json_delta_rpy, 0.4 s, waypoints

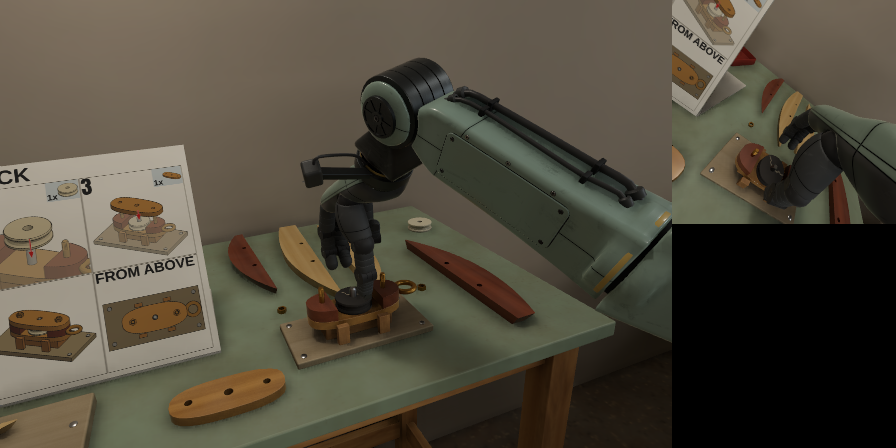R 612 -280 98, 0 0 -100, 66 -75 0, 72, tips 19 11 149, 31 102 150, 8 102 150, -13 48 80. Base. Camera 416 231 378, 36 -86 -36, -93 -36 -6

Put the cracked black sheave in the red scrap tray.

{"arm": {"position": {"x": -0.6, "y": -0.3, "z": -33.6}, "rotation": {"roll": -0.3, "pitch": 0.0, "yaw": -0.2}, "thumb": {"thumb_x": 0.0, "thumb_y": 0.1, "thumb_z": 0.0}, "index": {"index_x": 0.0, "index_y": 0.2, "index_z": 0.0}, "middle": {"middle_x": 0.0, "middle_y": 0.2, "middle_z": 0.0}, "ring": {"ring_x": 0.0, "ring_y": 0.0, "ring_z": 0.1}}, "base": {"forward": -0.1, "left": 0.0, "turn_left": 0.0}}
